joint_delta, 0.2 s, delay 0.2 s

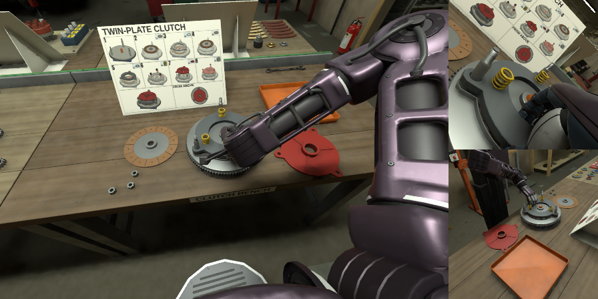R joints 113 37 -129 139 38 -77 120, 439 -102 926, 14 -1 -99, 99 -8 14, 37, tips 13 14 105, 17 64 106, 4 64 106, -11 68 102, -24 60 92. Torso joints 629. Base. Head -13 52. Camera 125 -20 1343, 60 -14 -79, -23 -97 0

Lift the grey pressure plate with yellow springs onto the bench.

R501502500502499499500527t500485499i500516499m500515500r500514500l500517499 B500500500
